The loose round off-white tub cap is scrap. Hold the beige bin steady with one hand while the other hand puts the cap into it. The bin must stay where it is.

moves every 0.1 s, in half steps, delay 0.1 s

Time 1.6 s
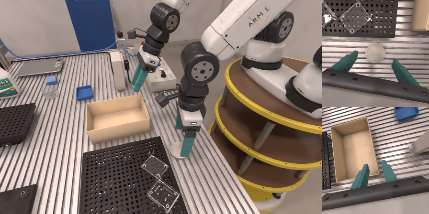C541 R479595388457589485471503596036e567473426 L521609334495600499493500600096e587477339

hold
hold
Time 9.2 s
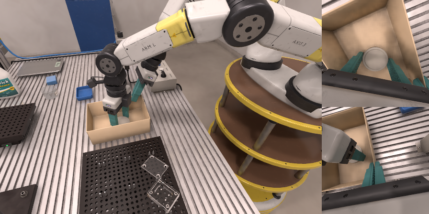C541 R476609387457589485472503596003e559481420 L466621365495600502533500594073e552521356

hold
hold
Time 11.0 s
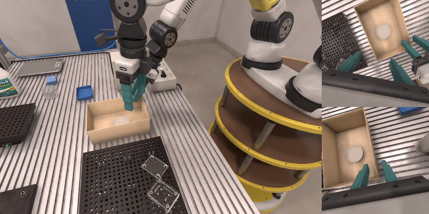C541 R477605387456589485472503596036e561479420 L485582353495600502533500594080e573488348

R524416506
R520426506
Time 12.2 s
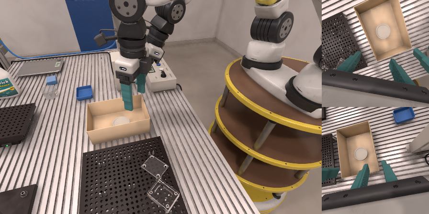C541 R482587389456589485472503596036e573469428 L485582354495600502533500594080e573488348

hold
hold
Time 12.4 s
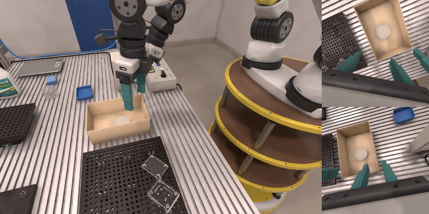C541 R482587389456589485472503596036e573469428 L485582354495600502533500594080e573488348

done
